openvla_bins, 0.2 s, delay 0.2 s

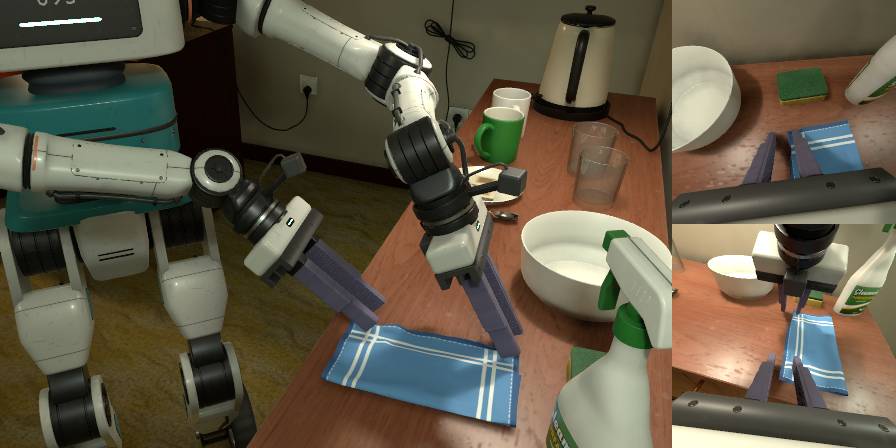R 43 110 773, 75 64 12, -26 47 -84, 32. L 210 137 731, 46 84 28, -33 46 -83, 30. Camera 1315, 0 -86 -51

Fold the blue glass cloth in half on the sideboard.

128 129 128 128 128 128 63 128 129 129 128 128 128 60
